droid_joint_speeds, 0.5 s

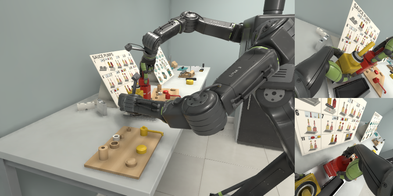R joints 105 5 -114 80 82 -97 133, 536 -63 144, 0 -1 -100, 46 -89 1, 46, tips 15 15 124, 24 77 126, 6 75 125, -11 43 56, -22 42 51. L joints 47 41 -64 83 131 -25 3, 544 55 77, -16 -93 -32, -99 16 3, 51, tips 15 -14 124, 24 -80 125, 6 -80 126, -10 -43 56, -22 -42 51. Torso joints 454. Base. Camera 232 896 372, 27 -91 -31, -96 -29 0

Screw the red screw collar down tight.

[0.01, 0.02, 0.00, 0.03, -0.03, 0.03, -0.06, 0.35, -0.004, -0.052, 0.004, 0.002, 0.040, 0.002, 0.000, 0.038, 0.003, 0.000, -0.003, 0.004, 0.000, 0.000, 0.000, 0.00, 0.00, 0.00, 0.00, 0.00, 0.00, 0.00, 0.62, 0.000, 0.000, 0.000, 0.000, 0.000, 0.000, 0.000, 0.000, 0.000, 0.000, 0.000, 0.000, 0.000, 0.000, 0.000, 0.000, 0.000, 0.000, 0.000]
